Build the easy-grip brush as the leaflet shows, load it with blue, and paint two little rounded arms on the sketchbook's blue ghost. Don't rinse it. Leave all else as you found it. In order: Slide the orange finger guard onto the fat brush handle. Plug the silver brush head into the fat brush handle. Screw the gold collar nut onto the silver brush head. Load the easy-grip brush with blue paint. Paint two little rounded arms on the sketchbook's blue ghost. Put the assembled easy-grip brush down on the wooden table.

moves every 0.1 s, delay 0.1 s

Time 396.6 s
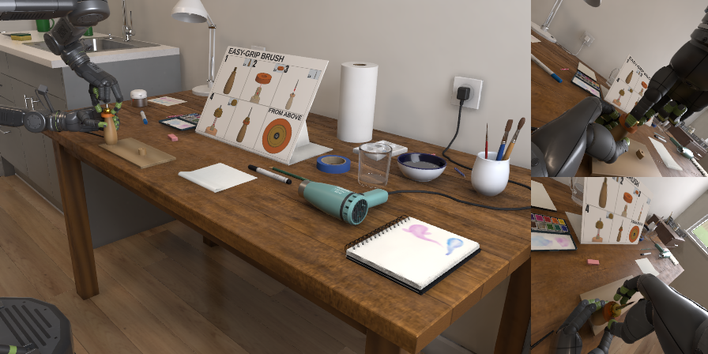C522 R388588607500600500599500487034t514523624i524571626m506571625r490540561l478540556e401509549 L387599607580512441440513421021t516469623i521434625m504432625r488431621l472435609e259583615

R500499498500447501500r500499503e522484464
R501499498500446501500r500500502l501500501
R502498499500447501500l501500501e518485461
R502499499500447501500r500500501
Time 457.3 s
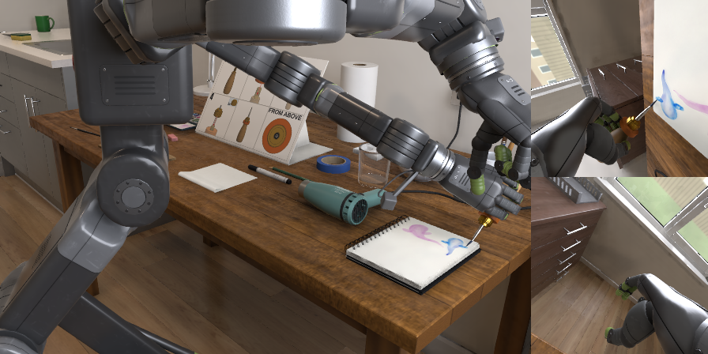C522 R572556380500600500570500429060t515510624i524584625m506584625r490540566l479539559e501497340 L607595455572551547451489586023t514474624i520438625m504435625r487435621l473440609e516548515

L498488500
L499482501
L499479501
L499484502
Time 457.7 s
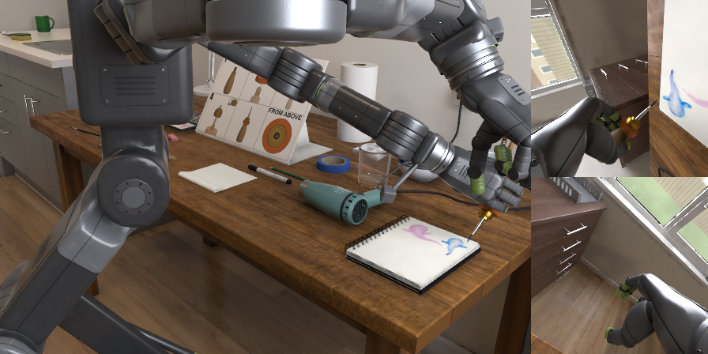C522 R572556380500600500570500429060t515510624i524584625m506584625r490540566l479539559e501497340 L607591455572550547451489586023t514474624i520438625m504435625r487435621l473440609e517546517

L499493501
hold
hold
L491502505488504501500
